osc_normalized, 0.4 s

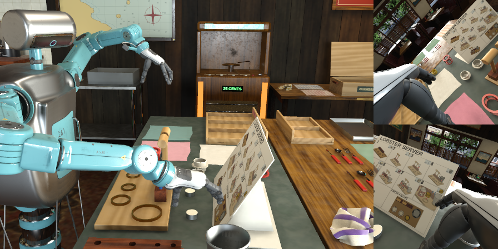R 583 -294 141, 18 40 -90, 98 -3 19, 96, tips 15 -12 123, 21 102 125, 4 106 125. L 411 349 353, 0 0 -100, -99 15 0, 96, tips 15 12 123, 21 -106 124, 4 -106 125. Base. Camera 567 -1133 601, -1 96 -28, 100 2 1

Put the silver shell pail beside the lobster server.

[0.199, -0.406, 0.118, -0.345, 0.105, 0.039, -1.00, 0.000, 0.000, 0.000, 0.000, 0.000, 0.000, 0.000, 0.000, 0.000, 0.000, 0.000, 0.000, 0.000, 0.000, 0.000, -1.00, 0.000, 0.000, 0.000, 0.000, 0.000, 0.000, 0.000, 0.000, 0.000, 0.000, 0.000, 0.000]
